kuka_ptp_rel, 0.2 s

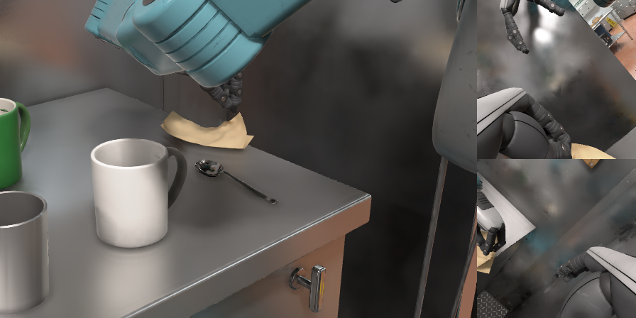R joints 20 -5 -27 130 -14 -115 18, 398 -97 216, 0 0 -100, 100 0 0, 96, tips 15 -12 123, 21 106 124, 4 106 125. L joints 44 21 -49 60 104 -61 -83, 489 58 66, 2 -39 -92, -5 92 -39, 0, tips 15 -41 124, 21 -50 126, 4 -50 125. Torso joints 464. Camera -209 740 400, 65 -65 -40, -70 -71 2

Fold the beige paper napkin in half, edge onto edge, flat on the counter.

L: PTP_REL {A1 -0.01, A2 -0.21, A3 -0.03, A4 -0.27, A5 -0.04, A6 0.07, A7 -0.15}
L: SET_index({index_x 0.3, index_y -0.9, index_z 0.0})
